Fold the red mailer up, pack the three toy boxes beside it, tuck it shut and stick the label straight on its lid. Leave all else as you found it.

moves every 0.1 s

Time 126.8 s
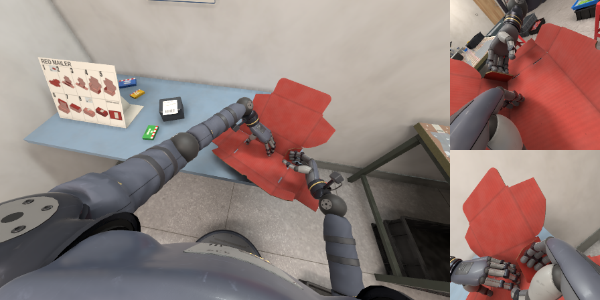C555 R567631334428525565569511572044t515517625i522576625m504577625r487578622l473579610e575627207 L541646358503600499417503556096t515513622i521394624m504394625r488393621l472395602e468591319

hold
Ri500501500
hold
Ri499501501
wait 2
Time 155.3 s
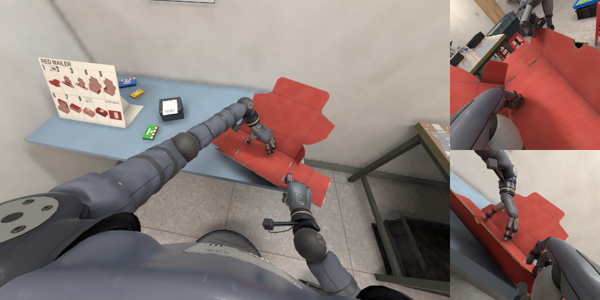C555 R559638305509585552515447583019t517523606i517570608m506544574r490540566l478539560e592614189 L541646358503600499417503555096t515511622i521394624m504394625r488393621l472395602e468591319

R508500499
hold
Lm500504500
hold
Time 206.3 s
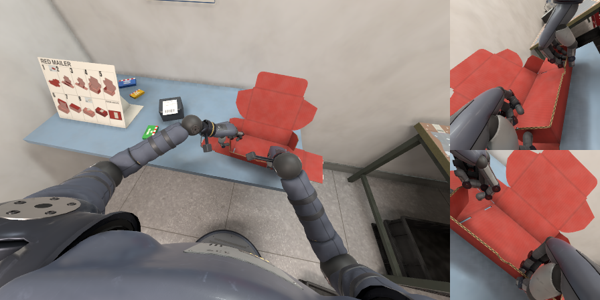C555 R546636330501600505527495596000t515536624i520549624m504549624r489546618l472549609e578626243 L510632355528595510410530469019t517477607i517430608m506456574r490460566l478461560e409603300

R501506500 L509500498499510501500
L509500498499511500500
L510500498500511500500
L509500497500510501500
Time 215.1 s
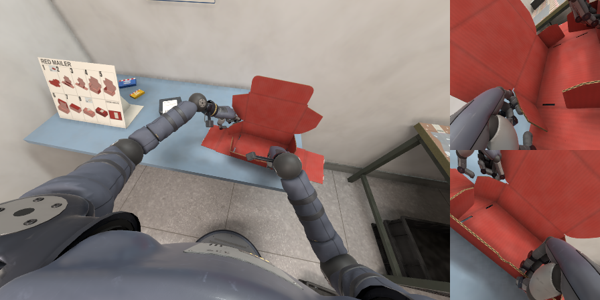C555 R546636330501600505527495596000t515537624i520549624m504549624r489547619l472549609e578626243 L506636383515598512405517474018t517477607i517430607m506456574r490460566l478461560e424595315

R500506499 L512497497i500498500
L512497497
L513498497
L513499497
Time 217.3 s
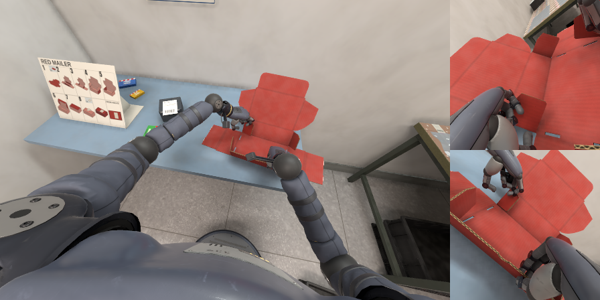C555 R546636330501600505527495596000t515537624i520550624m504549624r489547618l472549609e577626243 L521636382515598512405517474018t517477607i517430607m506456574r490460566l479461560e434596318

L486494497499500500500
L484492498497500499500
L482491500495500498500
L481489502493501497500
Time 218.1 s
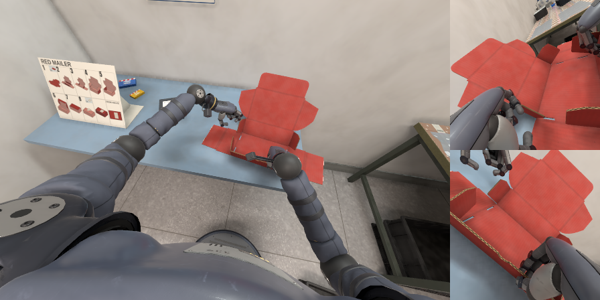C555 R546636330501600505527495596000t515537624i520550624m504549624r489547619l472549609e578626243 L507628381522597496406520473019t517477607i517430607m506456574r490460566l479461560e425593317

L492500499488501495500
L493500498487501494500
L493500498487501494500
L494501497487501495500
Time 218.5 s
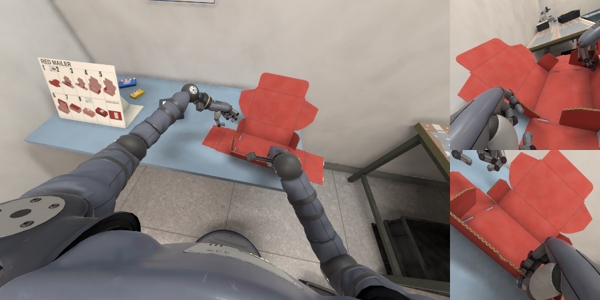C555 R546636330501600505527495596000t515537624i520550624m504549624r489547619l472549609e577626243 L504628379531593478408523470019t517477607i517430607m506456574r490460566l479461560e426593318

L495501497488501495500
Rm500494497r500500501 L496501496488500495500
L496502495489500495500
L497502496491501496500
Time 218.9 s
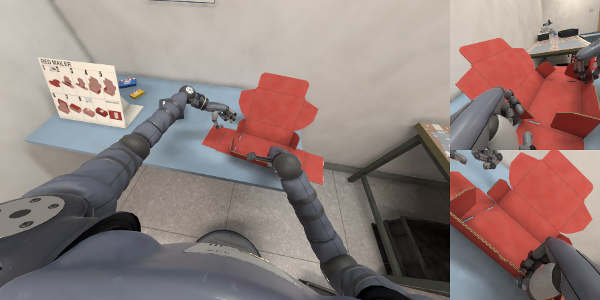C555 R546636330501600505527495596000t515537624i520550624m503549624r489547619l472549609e577626243 L502627377537585463409525466019t517477607i517430607m506456574r490460566l479461560e429593318

Rm501495497r500498499 L498501498494501497500
L500500499
L500501499499500500500
hold
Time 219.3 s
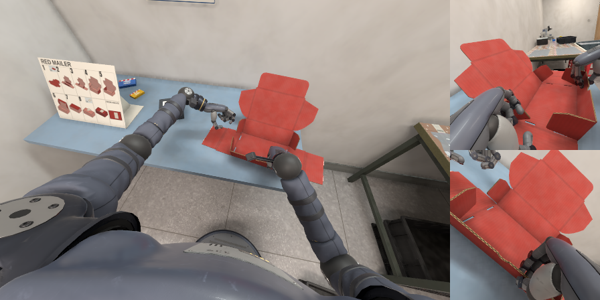C555 R546636330501600505527495596000t515537624i520550624m504549624r488547619l472549609e577626243 L501627376539582458410526466019t517477607i517430607m506456574r490460566l479461560e430593318

hold
Li500500501
Lt513493502i499492505m500500505r500500501
Lt536476500i500471510m499489531r500500516l500501506
Lt548457490i502446502m497446551r497473548l496493528
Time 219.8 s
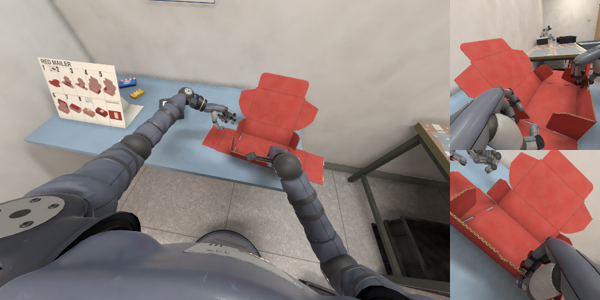C555 R546636330501600505527495596000t515537624i520549624m504549624r488547619l472549609e578626243 L501628375539582458410525466017t540464610i516411616m505454594r490461576l479462563e430593318

Lt538443475i507439486m498403530r491422546l488461544
Lt509441466i510457480m500402496r493402517l479424524
Lt491457472i508481486r496424488l482425499
Lt489479485i505494493m501478483l492455484
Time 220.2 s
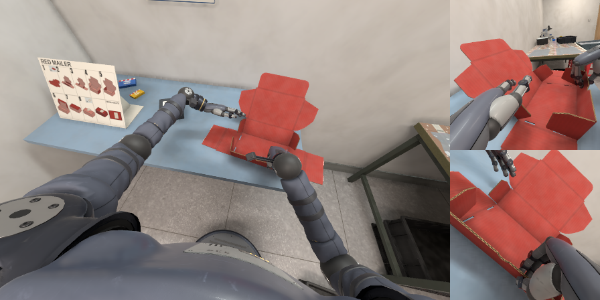C555 R546636330501600505527495596000t515537624i520549624m504549624r488547619l472549609e577626243 L501628376539582458410526466030t563399574i526358599m505350605r483364606l459386594e430593318

Lt491493497m500494494r500490491l500485488
Lt495498501r500494494l502495494
Lr500495495l502496496
hold
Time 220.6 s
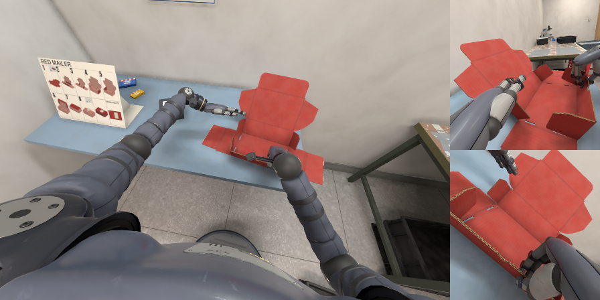C555 R546636330501600505527495596000t515537624i520549624m504549624r488547619l472549609e577626243 L502627376539582458410526466029t556396574i527357596m504347602r483356598l460378585e430593318

L501500501t500501500
L505501502t500501500
L509501503t499500500
Rt503531485m501495498r501498499 L514501504500500499500
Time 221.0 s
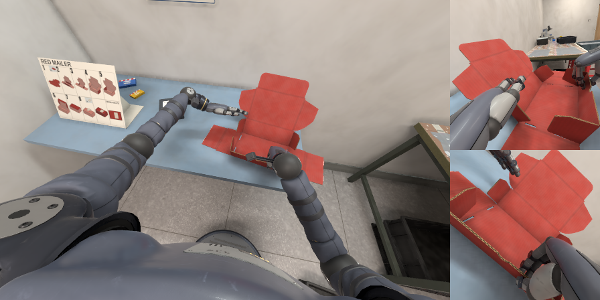C555 R546636330501600505527495596000t515537624i520550624m504549624r488547619l472549609e578626243 L504628376539582458410526466030t556396574i527357596m504347602r483355597l460377585e431593319

L517501505500500498500
L519503504500501498500
L518504502501501499500
L517506500501501499500
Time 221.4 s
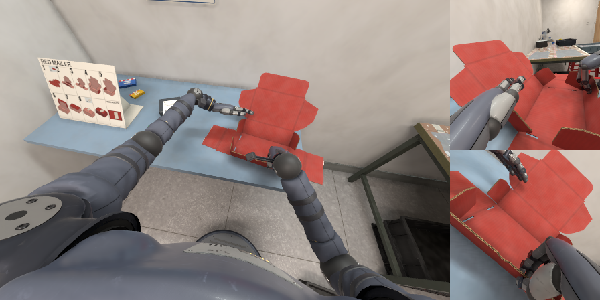C555 R546636330501600505527495596000t515537624i520550624m504549624r489547619l472549609e577626243 L512629377541581458410528467029t555396574i527357596m504347602r483355597l460377585e438592321

L515506499501500498500
L514506499500500498500
L512507498500501498500
L510508496
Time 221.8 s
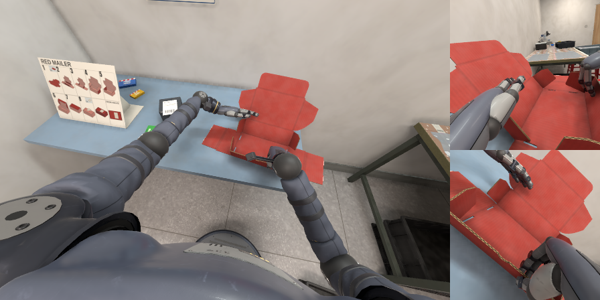C555 R546636330501600505527495596000t515537624i520549624m504549624r489547619l472549609e577626243 L517631376543580458410531468029t555396574i527357596m504347602r483355597l460377585e443593321

L507510493500502499500e502503499
L505509493500502499500
L502508495499501499500
L501505497
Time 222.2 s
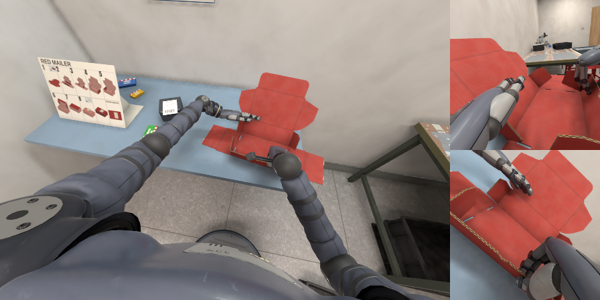C555 R546636330501600505527495596000t515537624i520549624m504549624r489547619l472549609e577626243 L519635373543579456410532469029t555396574i527357596m504347602r483355597l460377585e444594320

hold
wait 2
L500502500
L500503499
R501505500 L499504497502500499500
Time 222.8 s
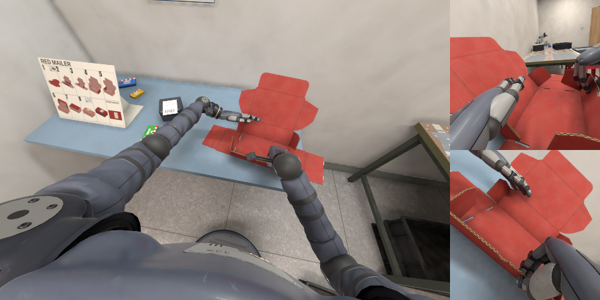C555 R546636330501600505527495596000t515537624i520549624m504549624r489547619l472549609e577626243 L519635373543579456410532470029t555396574i527357596m504347602r483355597l460377585e444595319

L498503496504501498500
R501505500 L498503495504501498500
R501504501 L499503494504501497500
L499503494505501497500
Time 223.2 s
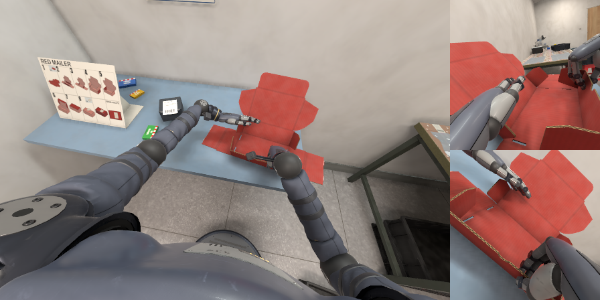C555 R546636330501600505527495596000t515537624i520549624m504549624r489547619l472549609e577626243 L518637370545580461411537473029t555396574i527357596m504347602r483355597l460377585e441598317

R501503502 L498504494506501497500
R502503503 L498504494506501497500
R502503503 L498505494506501497500
R502503503 L498505495506501497500
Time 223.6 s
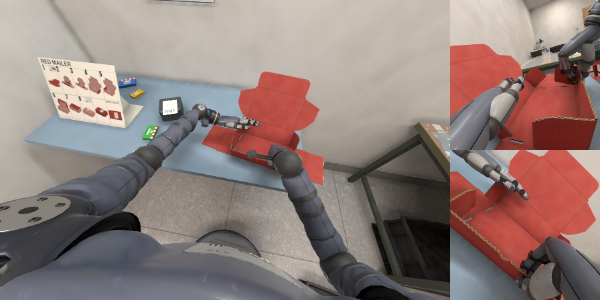C555 R547635331501600505527495596000t515537624i520549624m504549624r489547619l472549609e578626244 L518638368548582468413543478029t555396574i527357596m504347602r483355597l460377585e437602313

R502504503 L498504495505501497500
R502504503 L499504496504500498500
L499504498502500499500
R501504502 L500503499501501499500
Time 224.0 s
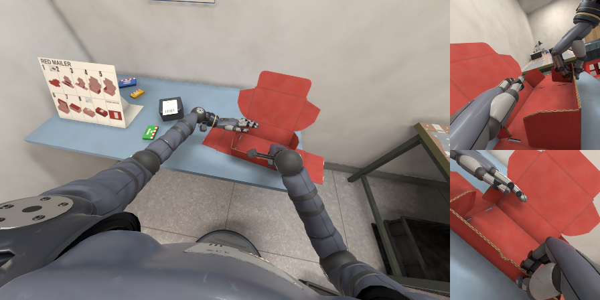C555 R547635332500600504527496596000t515537624i520549624m504549624r489547619l472549609e578625245 L517639367550582472414547481029t555396574i527357596m504347602r483355597l460377585e435604311

hold
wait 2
L500501501
R501504502 L500502502
L500503500501501500500
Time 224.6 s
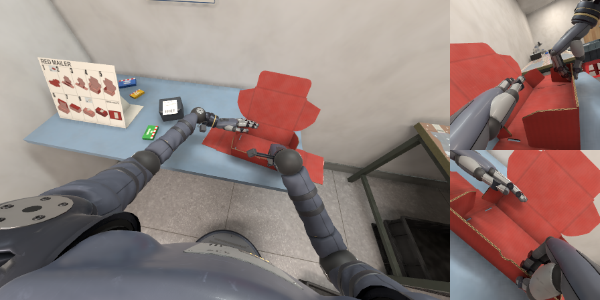C555 R547635332501600504527496596000t515537624i520549624m504549624r489547619l472549609e577625245 L517640367551582472414547482029t555396574i527357596m504347602r483355597l460377585e435604311

R501505503 L500504498502501499500
R501505503 L500505496502500499500t501500500
R501504503 L499506496502500499500
R501504503 L499507495502501499500
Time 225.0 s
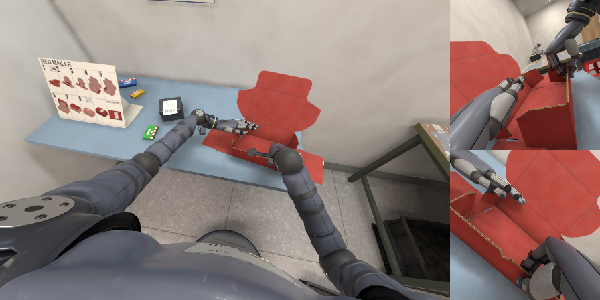C555 R547635333501600504527496596000t515537623i520549624m504549624r489547619l472549609e577625246 L517641366552582475414549484029t556396574i527357596m504347602r483355597l460377585e434606309

R502505503 L499507495502501498500
R502505503 L499507496502501499500l500501501
R502505503 L499507496501501499500
Rm500494497 L499507496501501499500
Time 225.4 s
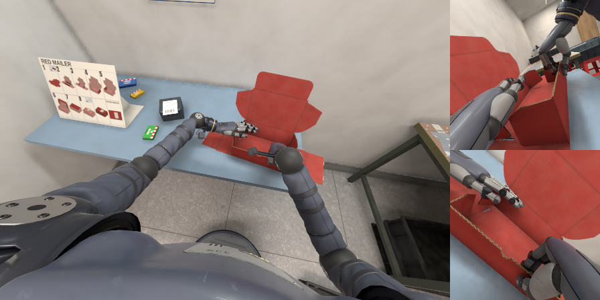C555 R548635334501600504527496596000t515537623i520549624m504549624r489547619l472549609e578625247 L517643364553582478415552488029t556396574i527357596m504347602r483355597l461377585e433608307

R501505503 L499507497501500500500l500501502
R501505502 L500507498500500500500
L500506498500500500500
Ll499502502
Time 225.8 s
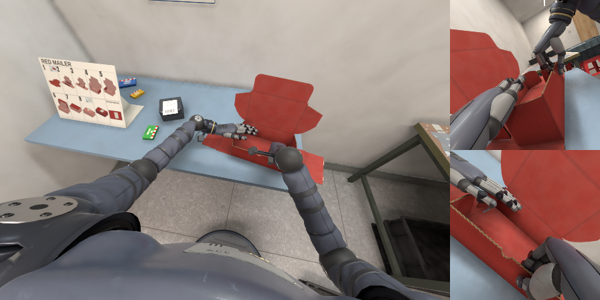C555 R548635334501600504527496596000t515537623i520550624m503549624r489547619l472549609e578625247 L516644362555581480416554490029t556396574i527357596m504347602r483355597l461376584e432609305

L500505501l498503503
hold
Ll498501501
Ll498501501
L500504500
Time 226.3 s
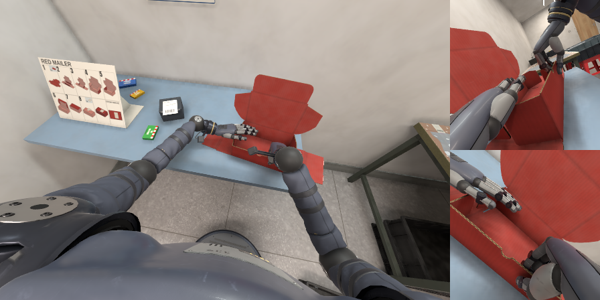C555 R548635334501600504527496596000t515537623i520549624m503549624r489547619l472549609e578625247 L516644362555582481416554490029t556396574i527357596m504347602r483355597l460377585e432610305

L500504498l498501501
L500506496
L501506496
L502506497l499501501
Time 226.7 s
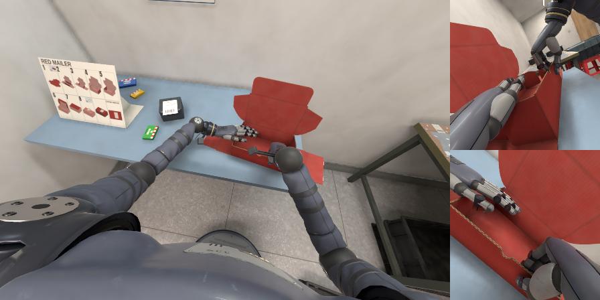C555 R548635334501600504527496596000t515537623i520550624m503549624r489547619l472549609e578625247 L516645360554582481416554490029t556396574i527357596m504347602r483355597l460377585e431610304

L502506498
L503506499
L504506500
L505506499
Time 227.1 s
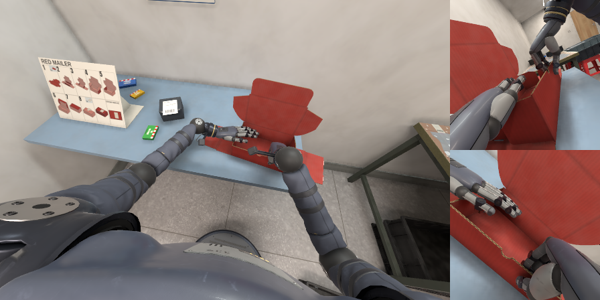C555 R548635334501600504527496596000t515537623i520550624m503549624r489547619l472549609e578625247 L518645359555582481416554490029t556396574i527357596m504347602r483355597l460376584e431611303

L505506499t499500500
L505506499
Ll499502502
L502506500
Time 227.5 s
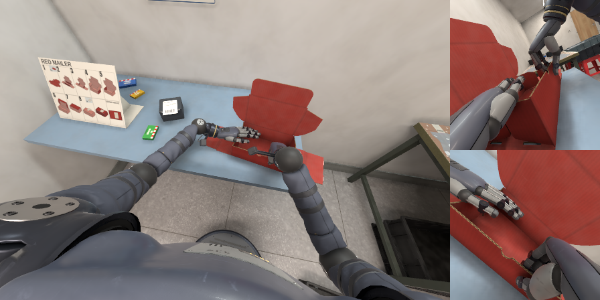C555 R548635334501600504527496596000t515537623i520550624m503549624r489547619l472549609e578625247 L519645359554582481416554490029t554396574i527357596m504347602r483355597l460377585e432611303

Ll499502502
Lt501500501
hold
hold
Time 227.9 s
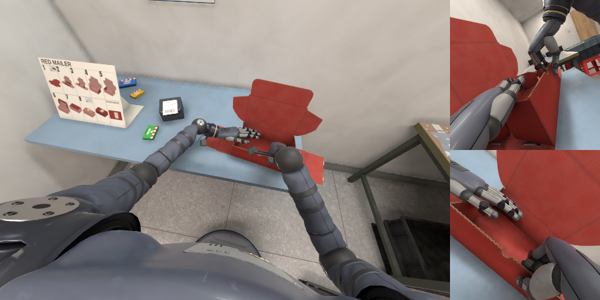C555 R548635334501600505527496596000t515537623i520550624m503549624r489548620l472549609e578625247 L519645359554582481416554490030t556396575i527357596m504347602r483355597l460377585e432611303

R501505501t504529486m501494496r500496498 L500505501
Lt496498500
Lt495498500
L501505501
L503506500t499500500
L503507500
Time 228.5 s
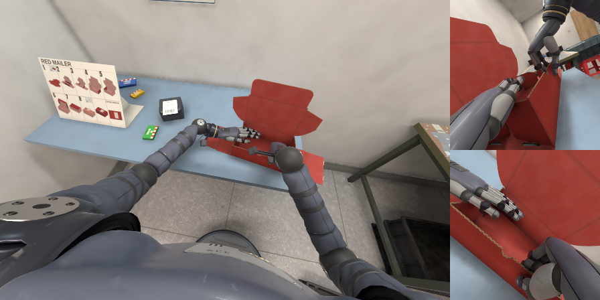C555 R548635334501600504527496596000t515537623i520550624m503549624r488547620l472549609e578625247 L520645358555582481416554490028t553395575i527357596m504347602r483355597l460377585e432611303

L503507501t502501500
L502508501t504502500
hold
L501509500
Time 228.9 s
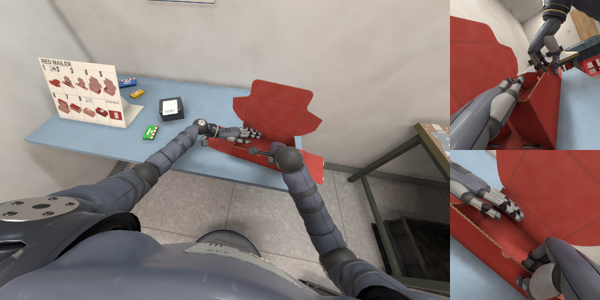C555 R548635334500600504527496596000t515537623i520550624m503549624r488547620l472549609e578625247 L520646359555582481416554490029t555396574i527357596m504347602r483355597l460377585e433611303

L500509500t504501500
Lt504501500l498501501
hold
Lt499500500
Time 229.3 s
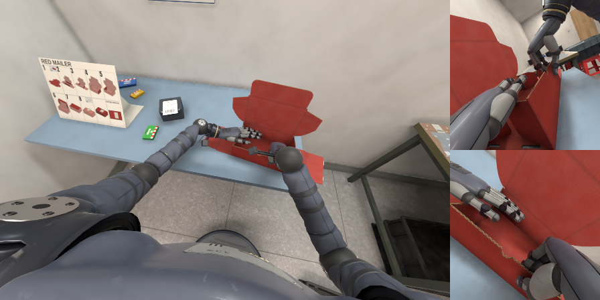C555 R548635335501600505527495596000t515537623i520550624m503549624r488547620l472549609e578625247 L520646358554582481416553490030t559397574i527357596m504347602r483355597l460377585e433611303

Rt503529486r501495497 Lt499500500
Lt498499500
hold
hold
R501504501t501515495i499491496m501497499r500498499
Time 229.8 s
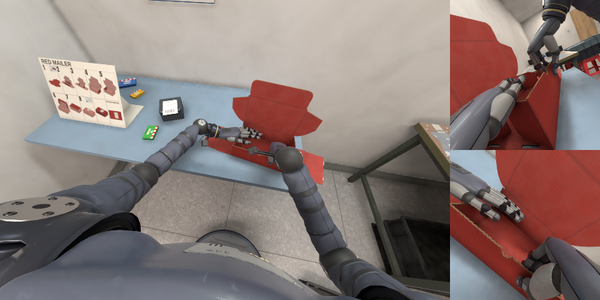C555 R548635335500600505527495596000t515537623i520550624m503549624r489547619l472549609e578625247 L520646358554582481416553490030t557396574i527357596m504347602r483355597l460377585e433611303

R501501501t500499500i500499500m500499500r500499500 Ll498502502
R500493501t500498500i500501500m500501500r500501500l500502500
R500484500t500497500i501502500m499503500r500503500l500503500
R500477500501500500500t500497499i500503499m500504499r500504500l499505500 Lt499500501
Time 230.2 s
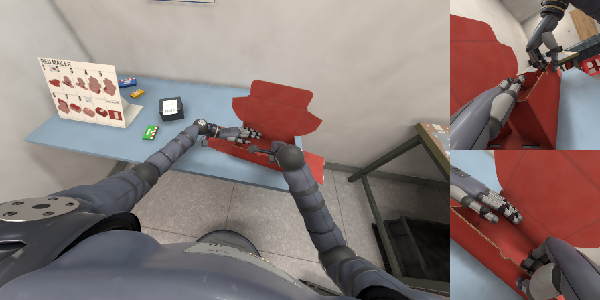C555 R548632334501600504527496596002t515535624i520552625m503551625r488549620l472551609e577624248 L520646358554582481416554490029t557396574i527357596m504347602r483355597l460377585e433611303

R502477499502499499500t500493500i500509500m500507499r500510500l500512500
R510484494505498498500t500485501i500518500m500517501r499522502l500522500
R520491487508498498500t500478501i500525501m498526502r499523502l501522501 Lt499500500
R531495480510497498500t500478501i500525501m499526501r500525501l500522501 Lt499500500
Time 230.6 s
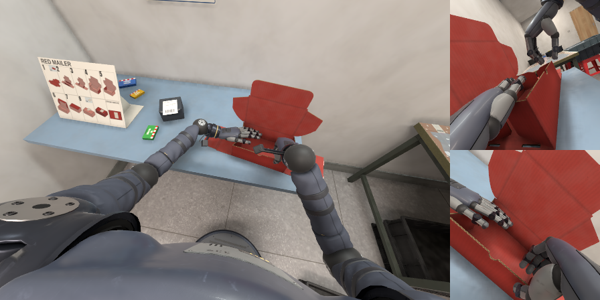C555 R552624331503599512525488596033t515521624i521570625m502568625r488569622l472571609e582624246 L521646358554582481416554490029t556396575i527357596m504347602r483355597l460377585e433611303

R539496476511497498500t500486500m501518500r500514500l500517500 Ll499502502
R542498474511497498500r500511500l501511499e542488442
R541500474510496498500m502504500l501506499 Lt500500501
R539502476511495498500
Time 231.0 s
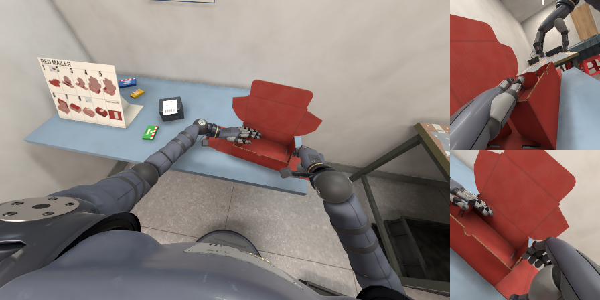C555 R569623321505596528519472594063t515508624i520586626m503586625r488585622l473588609e598619222 L520646358554582481416553490029t555396575i527357596m504347602r483355597l460378585e433611303

R536505477513495498500l500501500 Lt501500500
R533510477514494499500
R532515477514493499500 Lt501500500l499502502
R532519477514493499500
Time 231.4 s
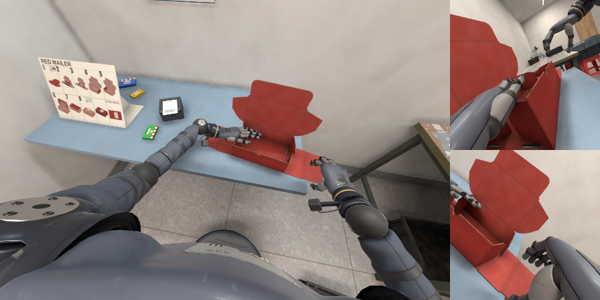C555 R584626311503589546510454588064t515507624i520586626m504587625r488586622l473589609e607604193 L520646358554582481416554490030t556396574i527357596m504347602r483355597l460378586e433611303

R532523477515493499500 Lt499500500
R531526478515493499500 Lt497499500l498501501
R529528480514494499500 Lt496499500
R526530484514494499500 Lt496499500l498500501
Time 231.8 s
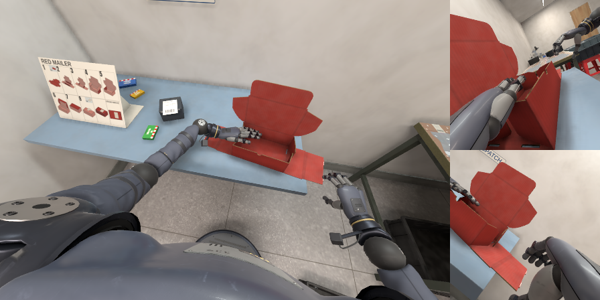C555 R597635302498577564500436577064t515507624i520586626m504587625r488586622l473589609e602597176 L520646358554582481416554490029t555396574i527357596m504347602r483355597l460378586e433611303

R523531489514493499500 Lt500501500l499501502
R519533494513493500500 Lt500501500l499501502
R516536498512494501500 Lt501500500l499503503
R514541501511494502500 Lt502500500l499504505
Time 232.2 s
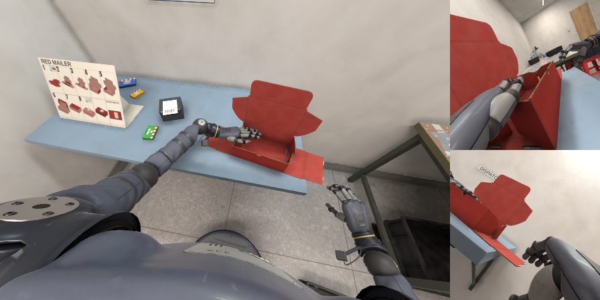C555 R605649299492562578494422562064t515507624i520586626m504587625r488586622l473589609e597603179 L520645359555582481416554490029t553396574i527357596m504347602r483355597l460376584e433611303

R513545504510494502500 Ll499505505
R513544507510494501500 Ll499505505
R510540509509494501500 L500510500l498504503
R504529513507495501500 Lt501500500l498500500
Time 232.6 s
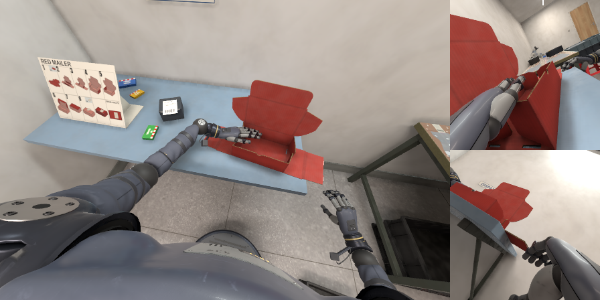C555 R610666301483549585490413548064t515507624i520586626m504587625r488586622l473589609e596615196 L520645359555582481416554490029t555396574i527357596m504347602r483355597l461379588e433611303

R498519517505496501500 Ll497499498
R493511520503497501500
R491507519501498501500 Lt501501501l498500500
R494504511500499500500 Ll499501501
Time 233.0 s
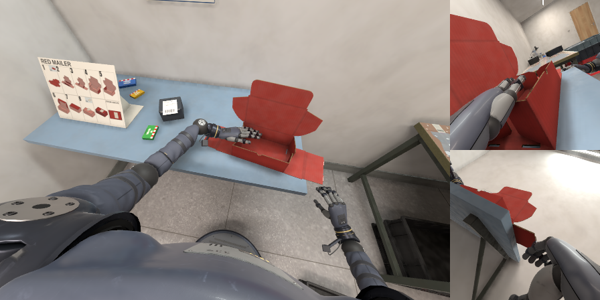C555 R607671309478543587490410542064t515507624i520586626m504587625r488586622l473589609e595620209 L520646358554582481416553490029t557396574i527357596m504347602r483355597l459377584e433611303

R498502504
hold
hold
R497500505 L500507500t499500500l499502502
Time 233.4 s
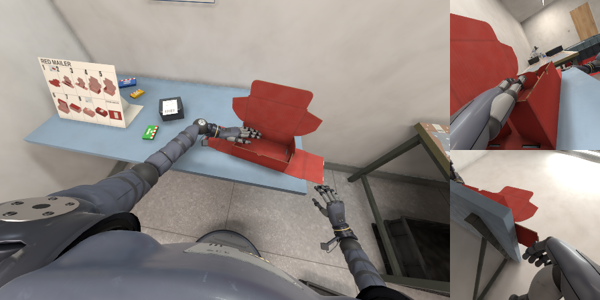C555 R607672310478543587489410542064t515507624i520586626m504587625r488586622l473589609e595620210 L520646358554582481416553490030t557397575i527357596m504347602r483355597l460377585e433611303

R492499509
R489497513 L500506500
R489494514 L500505500l499502503
R492492512499499500500 L499505500t499499500e499498502
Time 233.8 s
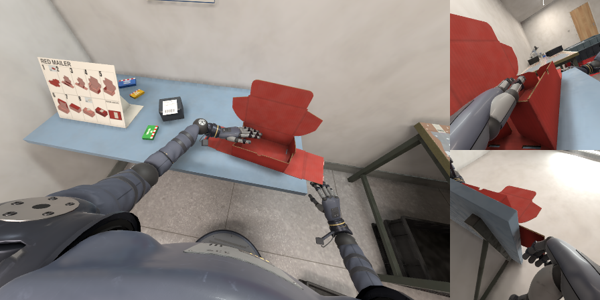C555 R602670315478544587489410542064t515507624i520586626m504587625r488586622l473589609e593621210 L521645358554582480416553490030t556396575i527357596m504347602r483355597l460378586e433611303

R496489509 L499504500l499501502
R502485505498497499500 Ll499501501
R506483502496495499500 Lt500500499
R507481501495494499500 Ll499504505
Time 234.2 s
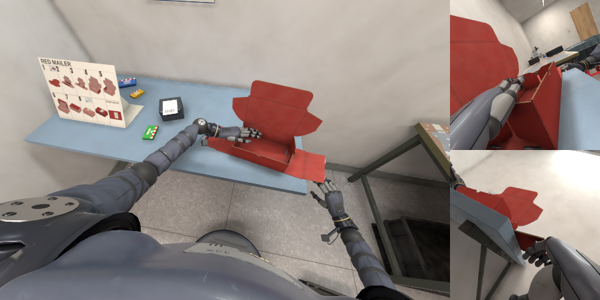C555 R603663316474548584486412546064t515507624i520586626m504586625r488586622l473589609e598618208 L520645359555582481416554490029t555396574i527357596m504347602r483355597l460378586e432611303

R506480501495494499500 Lt501500500l499501501
R505479503495494498500 Lt500500501
R504479503495493498500 Lt499500500l499500499
R503479503495492498500 Lt499500500l499502501
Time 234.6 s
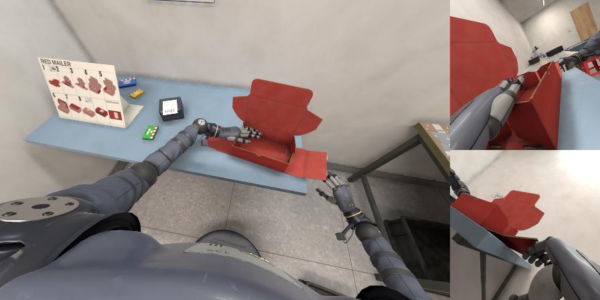C555 R605655316467554577479416550064t515507624i520586626m504586625r488586622l473589609e607610205 L520645358554582481416554490030t556396574i527357596m504347602r483355597l459377585e432611303

R502480504495492498500 Lt498500500l499501501
R502481505496492498500 Lt494498500l500501501
R501482505496492498500 L500505499t498499500l500502502
R500485505497493498500 Lt501501500l501502502
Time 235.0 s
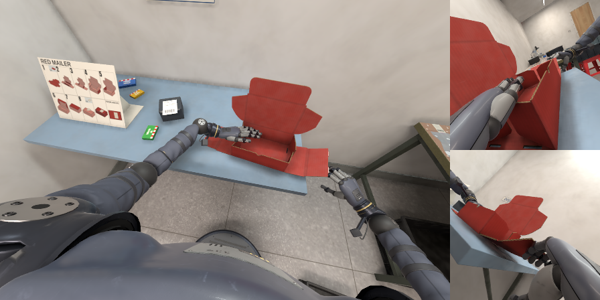C555 R605647318461560569470420552064t515507624i520586626m504586625r488586622l473589609e616602206 L520645359554582481416553490028t553395574i527357596m504347602r483355597l459377585e432611303

R500490504498495499500i501501500 Lt504502500l501502502
R500495502 Ll501502502
R500499501499499500500 Lt503501500
Lt505502501
